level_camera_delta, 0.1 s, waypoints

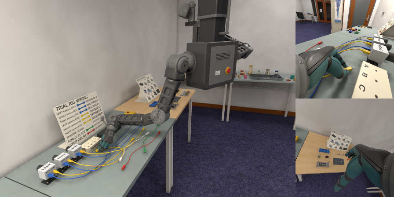R 431 129 1688, 0 100 0, -60 0 80, 96, tips 15 -12 123, 21 106 124, 4 106 125, -13 107 122. L -340 660 1019, -59 77 -25, -36 3 93, 1, tips 16 -34 124, 16 -55 125, 7 -44 66, -10 -41 57. Base. Camera 681, -1 30 95, 100 4 0

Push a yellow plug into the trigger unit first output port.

R500500500 L499451499489515489499t501492498i501508498m500499497r500499498 B500500500
